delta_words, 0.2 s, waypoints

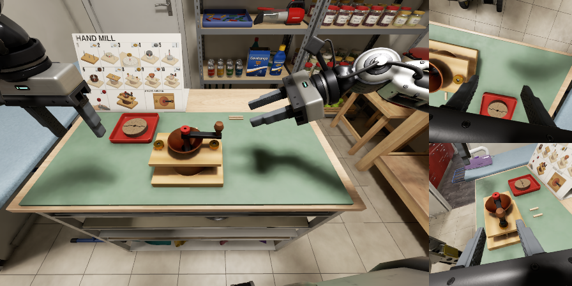R 93 242 302, -87 48 7, 8 0 100, 50. L -267 232 235, 0 100 0, -100 0 1, 70. Base. Head -8 49. Camera 477, 0 76 65, 100 0 0

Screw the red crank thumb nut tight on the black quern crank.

R right 13 up 11 near 1 tipnear 1 tipright 4 L right 0 tipaway 0 B500500500 E500500
